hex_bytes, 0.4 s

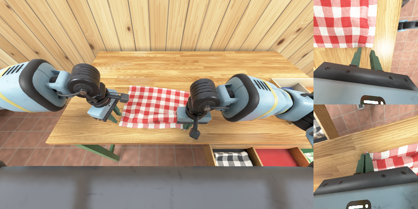R 129 431 185, -1 100 -1, -100 -1 1, 2. L -176 404 216, 9 100 0, -29 3 -96, 26. Base. Head 0 55. Camera 1246, 0 82 57, 100 0 0

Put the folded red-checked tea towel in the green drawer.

800800800800800800F827937F879C81487F8E8C46800800800800800
